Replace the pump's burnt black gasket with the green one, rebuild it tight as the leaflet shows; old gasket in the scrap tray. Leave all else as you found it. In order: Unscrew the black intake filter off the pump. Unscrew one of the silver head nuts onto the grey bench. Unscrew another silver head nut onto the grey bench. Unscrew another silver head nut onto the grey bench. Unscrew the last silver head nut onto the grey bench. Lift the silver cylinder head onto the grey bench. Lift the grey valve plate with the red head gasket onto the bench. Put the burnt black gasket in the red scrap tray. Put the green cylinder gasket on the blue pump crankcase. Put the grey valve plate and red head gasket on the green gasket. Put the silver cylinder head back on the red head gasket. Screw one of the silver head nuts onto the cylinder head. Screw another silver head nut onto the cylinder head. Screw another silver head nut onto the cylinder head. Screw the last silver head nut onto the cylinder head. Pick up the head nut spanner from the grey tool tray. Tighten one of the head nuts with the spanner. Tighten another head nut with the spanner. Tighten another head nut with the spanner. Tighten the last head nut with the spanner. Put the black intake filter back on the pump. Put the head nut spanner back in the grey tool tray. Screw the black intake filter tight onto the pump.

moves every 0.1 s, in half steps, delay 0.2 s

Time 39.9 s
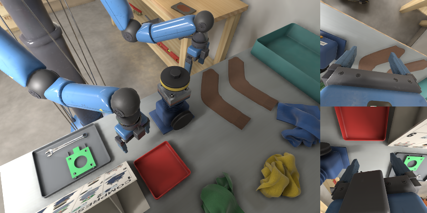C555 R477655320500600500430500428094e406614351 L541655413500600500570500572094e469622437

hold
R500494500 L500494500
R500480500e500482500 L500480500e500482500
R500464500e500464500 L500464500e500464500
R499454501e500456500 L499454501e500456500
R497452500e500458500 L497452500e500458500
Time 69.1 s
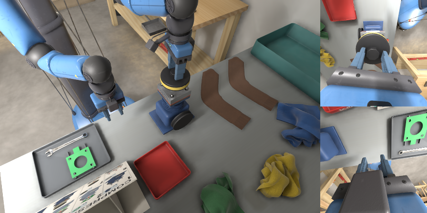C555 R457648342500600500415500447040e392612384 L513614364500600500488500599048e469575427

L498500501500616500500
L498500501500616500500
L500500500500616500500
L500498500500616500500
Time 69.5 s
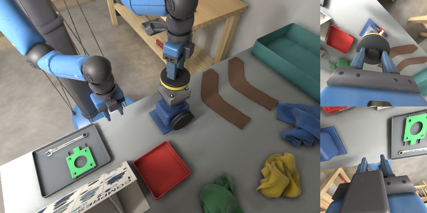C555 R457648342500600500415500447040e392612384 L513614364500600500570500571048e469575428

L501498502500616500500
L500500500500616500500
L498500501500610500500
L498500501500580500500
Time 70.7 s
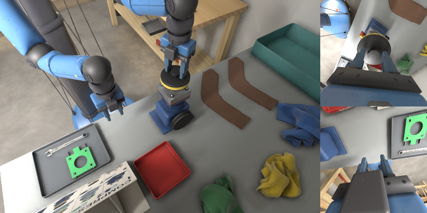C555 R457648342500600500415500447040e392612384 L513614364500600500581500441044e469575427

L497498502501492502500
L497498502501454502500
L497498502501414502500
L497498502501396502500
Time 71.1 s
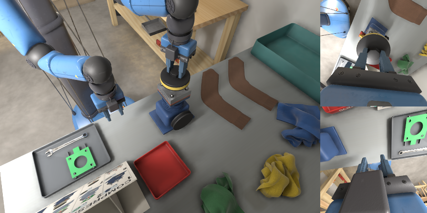C555 R457648342500600500415500447040e392612384 L514614363500600499585499447036e469575427

L497498502501392502500
L498498504501392502500
L499498503501392502500
L499498503499392503500
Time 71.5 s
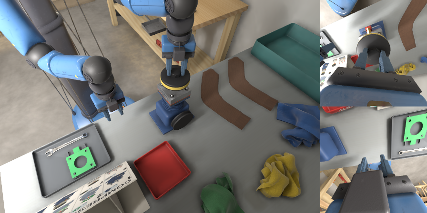C555 R457648342500600500415500447040e392612384 L513614363501600500597499523036e469575427

L499498503498392501500
L499498503500392500500
L499498503500394500500
L501498504500394500500
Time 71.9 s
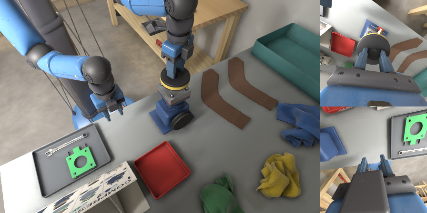C555 R457648342500600500415500447040e392612384 L513614363500600500548500587036e469575427

L501498504500392500500
L501498504500392500500
L501498504500392500500
L502498506500392500500
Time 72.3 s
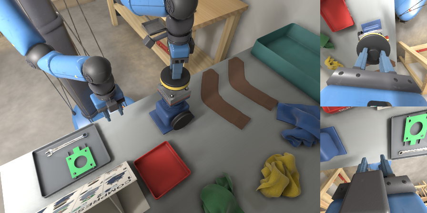C555 R457648342500600500415500447040e392612384 L513613363500600500469500595036e469575427

L500498507500392500500
L500498507500392500500
L500498507500392500500
L500496507502392499500
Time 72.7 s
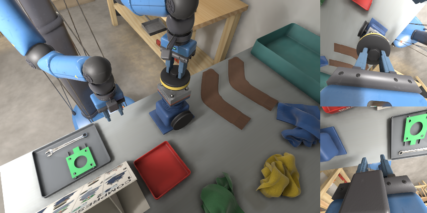C555 R457648342500600500415500447040e392612384 L513613363500600500409500541036e470575427

L498494508503400501500
L499496506500440500500
L500498500500480500500
hold
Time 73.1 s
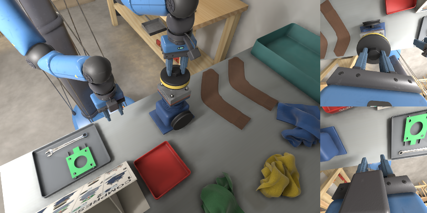C555 R457648342500600500415500447040e393612384 L513613364500600500406500467036e470575428

hold
hold
hold
hold
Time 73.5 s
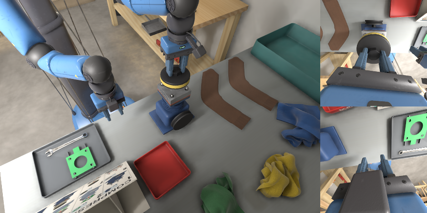C555 R457648342500600500415500447040e392612384 L513613364500600500407500463036e470575427

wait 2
L499486498
L501474502499500498500
L515474516496500498500
L530484535494500494500
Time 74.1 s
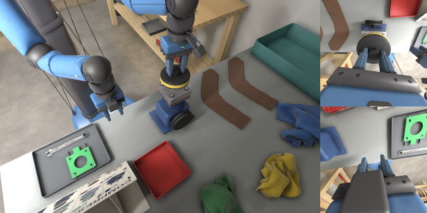C555 R457648342500600500415500447040e392612384 L513611363500600500407500463036e470574427

L546500556494500494500
L559514571496500498500
L566520579
L566520579503500501500
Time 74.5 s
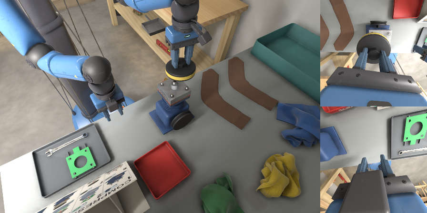C555 R457648342500600500415500447040e392612384 L521609373503600496407502463036e473580434

L563520578506500501500
L562520576507500503500
L560520578505500504500
L562518579502500503500
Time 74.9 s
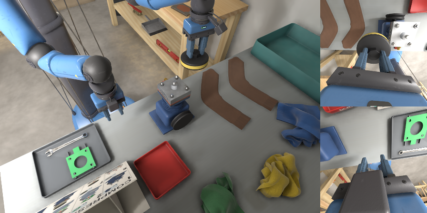C555 R457648342500600500415500447040e392612384 L536614390502600498407501463036e480582443

L563518578501500502500
L565518577
L565518577
L563518578
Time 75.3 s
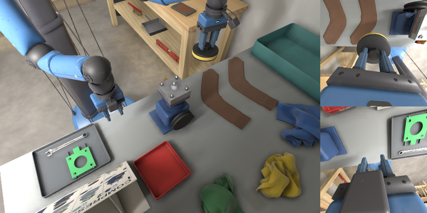C555 R457648342500600500415500447040e392612384 L550619408500600500407499463036e487581451

L562518576
L559516571
L536508544
hold
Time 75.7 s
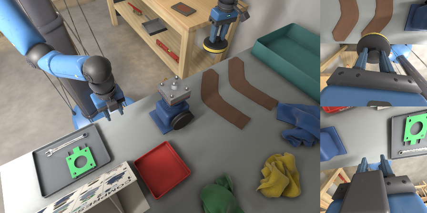C555 R457648342500600500415500447040e392612384 L564623425499600500407499463036e494578459

hold
L496498498
hold
hold
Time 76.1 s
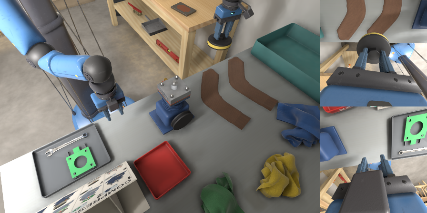C555 R457648342500600500415500447040e392612384 L567624429500600500407500463036e495577460

R522478512498528497500
R543456522496556491496
R557452529497576488500
R565456534501590487494
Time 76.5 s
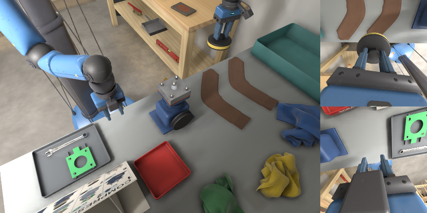C555 R460645344502600499408501460040e395611384 L567624428500600500407500463036e495577460

R569458536506594487500
R571458535507596486500
R571460535508596487497
R569464536511596491495
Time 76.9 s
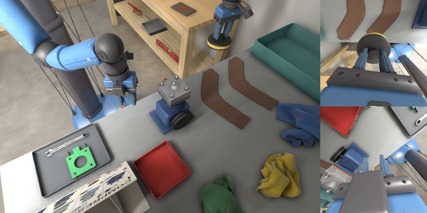C555 R475635351509599496404510527034e404608384 L567624429500600500407500463036e495577460

R570472538514596496500
R572480541514596500497
R571490542513594508500
R566494538512588511500
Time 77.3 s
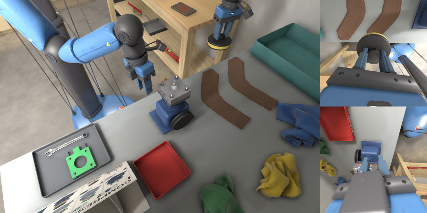C555 R491628360511599496448509585026e417602384 L567624428500600500407500463036e495577460

R540496524507556507500
hold
R498498501500502500500
L497496499
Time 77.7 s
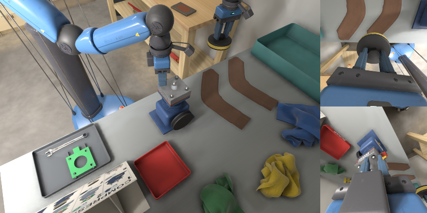C555 R503627366503600499497501600026e427595384 L568624429500600500407500463036e495577460

hold
hold
hold
R499512498502500503500
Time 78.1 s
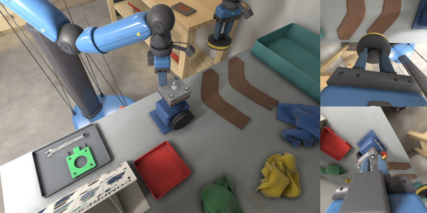C555 R502627366503600499497501600026e427595384 L567624428500600500407500463036e495577460

R495520496502500506500
R496518498
R497514499
R498508501
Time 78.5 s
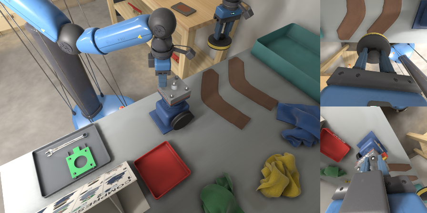C555 R502630366500600500497500600026e427595384 L567624429500600500407500463036e495577460

R498502501
hold
R500498500500500500474
hold
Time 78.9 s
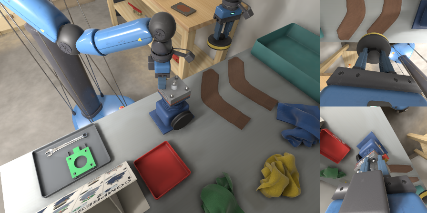C555 R502632366500600500497500600026e427595384 L567624429500600500407500463036e495577460

hold
hold
R498500501
hold
hold
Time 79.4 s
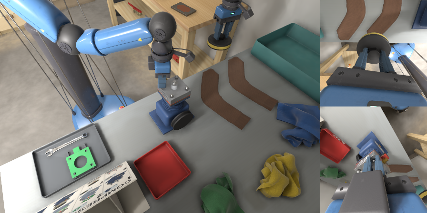C555 R502631366500600500498500600012e427595384 L567624428500600500407500463036e495577460

hold
R498500501500452500500
R498500501500402500500
R498500501500386500500
R498500501500384500500
R498500501500384500500
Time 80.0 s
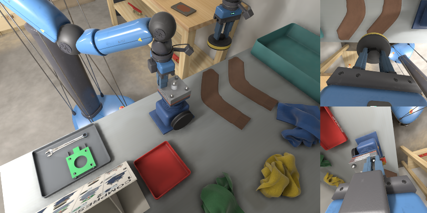C555 R502631366500600500442500582012e427595384 L567624428500600500407500463036e495577460

R498500501501386502500
R498500501501386502500
R497500502500386500500
R497500502500386500500
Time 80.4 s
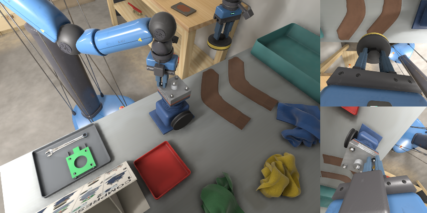C555 R502631365500600500400500507012e427595384 L567624428500600500407500463036e495577460

R497500502500384500500
R497500502500384500500
R497500502500386500500
R497500502501386502500
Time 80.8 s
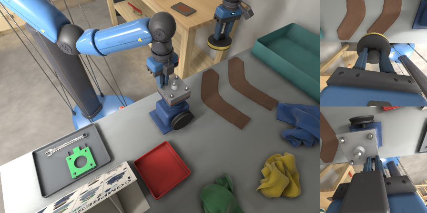C555 R502631366501600500432501427012e427595384 L567624428500600500407500463036e495577460

R497500502498386501500
R497500502500384500500
R497500502500384500500
R497500502500386500500
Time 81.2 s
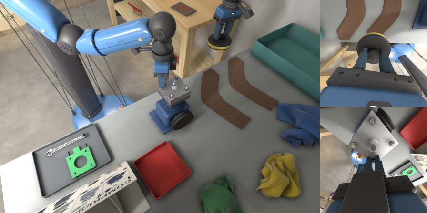C555 R502631366501600500513500401012e427595384 L567624428500600500407500463036e495577460

R497500502498386501500
R496500501498386501500
R496498501500386500500
R498498501500386500500
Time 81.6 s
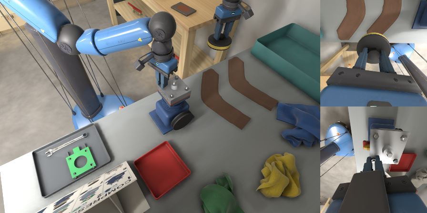C555 R502631366501600500585500447012e427595384 L567624428500600500407500463036e495577460

R498498501500384500500
R498498501500384500500
R498498501500386500500
R498498501500386500500
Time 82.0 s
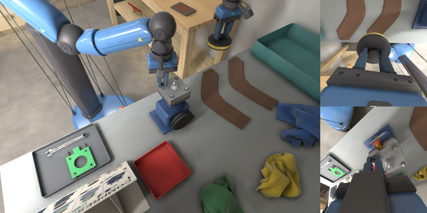C555 R502631366500600500595500533012e427595384 L567624428500600500407500463036e495577460

R498498501500394500500
R498500501500434500500
hold
R498500501500496500500
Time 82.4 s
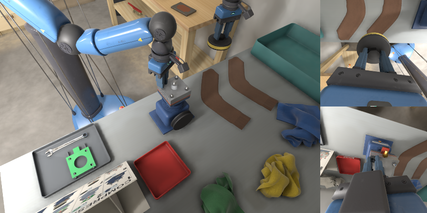C555 R502631366500600500550500587012e427595384 L567624428500600500407500463036e495577460

hold
hold
R498500501500500500511
hold
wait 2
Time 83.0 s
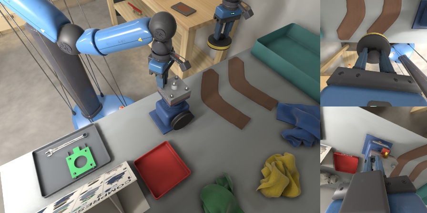C555 R502631366500600500548500588012e427595384 L567624428500600500407500463036e495577460

hold
hold
R500498500500508500500
R500498500500550500500
R498498501500594500500
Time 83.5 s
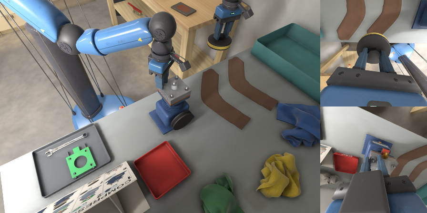C555 R502631366500600500549500587023e427595384 L567624429500600500407500463036e495577460

R497498499500614500500
R499500498500616500500
R500500500500616500500
R500498500500616500500
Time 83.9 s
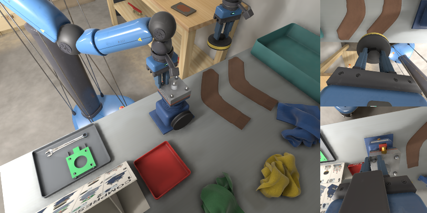C555 R502631366500600500594500535023e427595384 L567624428500600500407500463036e495577460

R498498501500616500500
R498500501500618500500
R500500500500616500500
R500498500501616502500
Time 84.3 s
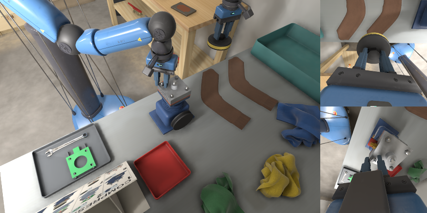C555 R502631366500600500586500448023e427595384 L567624428500600500407500463036e495577460

R500498500501616502500
R500500500500616500500
R498500501500616500500
R498498501500616500500
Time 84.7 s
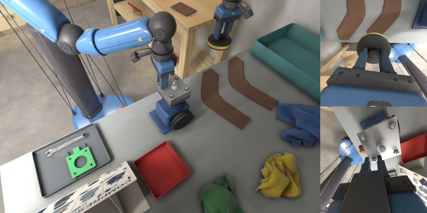C555 R502631366500600500513500401023e427595384 L567624428500600500407500463036e495577460

R498498501500618500500
R498500501500616500500
R500500500500616500500
R500500500500616500500
